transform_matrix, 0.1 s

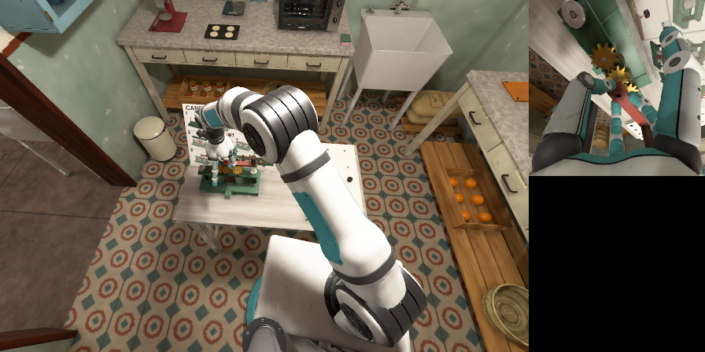R 467 460 155, -2 -7 -100, 20 -98 6, 27, tips 0 -16 144, 89 -29 145, 15 20 144, -14 17 145, -100 -32 140. Base. Camera 8 204 926, 49 10 -87, 20 -98 0
matrix: 0.979 0.204 -0.015 0.467 0.202 -0.977 -0.066 0.460 -0.029 0.062 -0.998 0.155; gripper: 0.027; thumb: 0.000 -0.016 0.144; index: 0.089 -0.029 0.145; middle: 0.015 0.020 0.144; ring: -0.014 0.017 0.145; little: -0.100 -0.032 0.140
base: 0.000 0.000 0.000

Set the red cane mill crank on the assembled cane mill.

matrix: 0.979 0.205 -0.015 0.468 0.203 -0.977 -0.069 0.460 -0.029 0.064 -0.998 0.151; gripper: 0.012; thumb: -0.001 -0.010 0.141; middle: -0.009 0.010 0.131; ring: 0.012 0.008 0.130
